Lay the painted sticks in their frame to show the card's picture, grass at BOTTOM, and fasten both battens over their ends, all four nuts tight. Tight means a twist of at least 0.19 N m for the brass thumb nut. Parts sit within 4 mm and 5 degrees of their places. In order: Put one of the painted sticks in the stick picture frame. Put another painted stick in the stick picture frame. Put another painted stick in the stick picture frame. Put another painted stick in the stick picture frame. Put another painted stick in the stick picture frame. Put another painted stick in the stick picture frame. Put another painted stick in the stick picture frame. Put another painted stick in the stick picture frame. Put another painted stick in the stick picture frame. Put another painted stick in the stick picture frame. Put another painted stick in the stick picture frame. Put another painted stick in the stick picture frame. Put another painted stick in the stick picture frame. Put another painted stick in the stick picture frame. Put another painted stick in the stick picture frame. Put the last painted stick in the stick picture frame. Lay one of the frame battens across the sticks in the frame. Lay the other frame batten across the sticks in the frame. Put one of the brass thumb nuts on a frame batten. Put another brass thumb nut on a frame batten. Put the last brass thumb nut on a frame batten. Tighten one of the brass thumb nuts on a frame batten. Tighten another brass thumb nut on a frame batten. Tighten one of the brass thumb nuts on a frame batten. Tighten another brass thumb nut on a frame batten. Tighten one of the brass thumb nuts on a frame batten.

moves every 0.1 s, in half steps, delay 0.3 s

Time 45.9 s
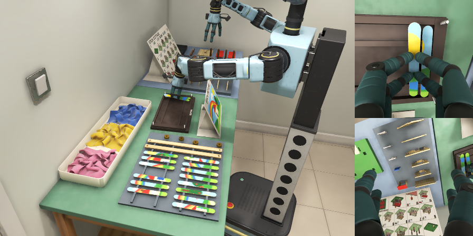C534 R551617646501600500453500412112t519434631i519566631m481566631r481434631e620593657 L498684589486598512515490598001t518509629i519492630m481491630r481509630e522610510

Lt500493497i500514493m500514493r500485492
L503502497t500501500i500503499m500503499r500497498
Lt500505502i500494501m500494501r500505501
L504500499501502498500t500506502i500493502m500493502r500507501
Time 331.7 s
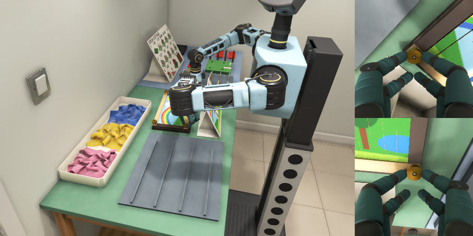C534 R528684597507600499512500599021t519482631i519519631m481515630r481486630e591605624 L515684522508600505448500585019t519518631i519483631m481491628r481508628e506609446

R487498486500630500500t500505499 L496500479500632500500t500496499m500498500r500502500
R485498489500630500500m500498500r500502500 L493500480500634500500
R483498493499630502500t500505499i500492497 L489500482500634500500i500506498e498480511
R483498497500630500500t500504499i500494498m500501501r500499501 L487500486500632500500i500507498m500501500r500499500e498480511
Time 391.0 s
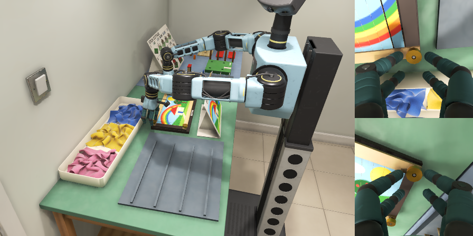C534 R490685604508600501476500597031t519476631i519524631m481523631r481476631e560611610 L468684526491600502477500403032t518524631i519476631m481477631r481523631e508605462

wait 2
R501496498
R498494499t500506500i500495500m500495500r500505500 L502500497t500495500i500506500m500505500r500495500
hold
Rt500506500i500495500m500495500r500505500 L503500495i500506500m500505500
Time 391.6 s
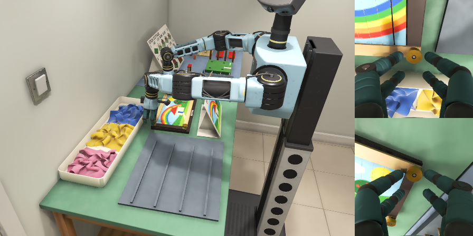C534 R490685604508600501476500597031t519476631i519524631m481523631r481476631e560611610 L468684526491600501488500401032t518524631i519476631m481477631r481523631e508605462

Rt500502499i500498499m500497499r500502499 Lt500499500i500502499m500502500r500499500
Rt500505497i500493497m500493497r500507497 Lt500495499i500509497m500508498r500492498
Rt500506497i500491497m500492497r500508497 Lt500491497i500516494m500515495r500485495
Rt500507498i500491497m500492497r500509497 Lt500488495i500521491m500518492r500481492
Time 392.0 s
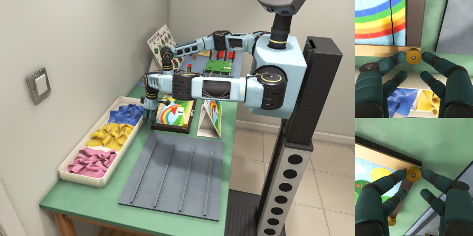C534 R490684604508600501476501597023t518481632i519520631m481519631r481481631e560611610 L469684526491600501488500401023t518519631i519481632m481481631r481519631e508605461

Rt500510497i500487495m500490496r500510496 Lt500493497i500515494m500509496r500490496
R504496498500504500500i500487495m500492497r500508497 L504498498500504500500t500493498i500514495m500502499r500498499
R503496495500526500500t500511497i500486496m500493498r500506498 L504498500500524500500t500495499i500512496m500499501r500501501
R503496490500554500500t500506499i500493499m500503502r500497502 L504498505500550500500i500511497m500499501r500502501
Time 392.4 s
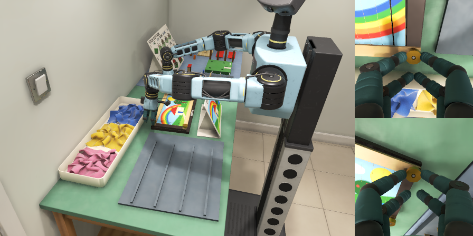C534 R490684604508600501476501597020t519482631i519518630m481511628r481489628e560611610 L469684526491600501488500401018t518516630i519482631m481494627r481506627e508605461

R502496485502590501500i500493498m500503502e493498496 L508498509500582500500t500495499i500510497m500499501r500502501
R499496481502616501500t500505499i500494498m500504502r500496502 L512498511500606500500t500496499i500509497m500498501r500503501
R496496479500630500500m500504501r500497501 L514498512502622501500t500496499i500507498m500497501r500503501
R491498479500634500500t500504499i500495498m500504501r500497501 L517500510502626501500t500497500i500505499m500496502r500504502
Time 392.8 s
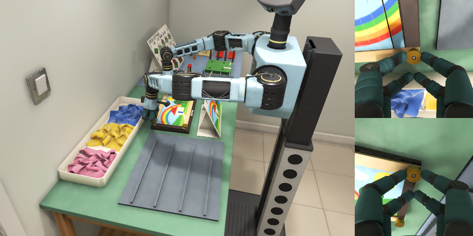C534 R490684603508600500498501600020t519482631i519518631m481507627r481492627e560611610 L469684527492600503469500405019t518517630i519482631m481492628r481508628e508605461

R489498482500634500500t500502499i500495499m500504501r500496501 L519498506500626500500m500496502r500504502
R486498485500636500500i500495499 L521498503500626500500t500497499i500504499
R485498489500636500500t500501500i500496499m500503501r500497501 L521500500500626500500t500497499i500503499m500497501r500503501
R483498493500636500500i500494498m500501500r500499500 L520500498502626501500t500498499i500502499m500497500
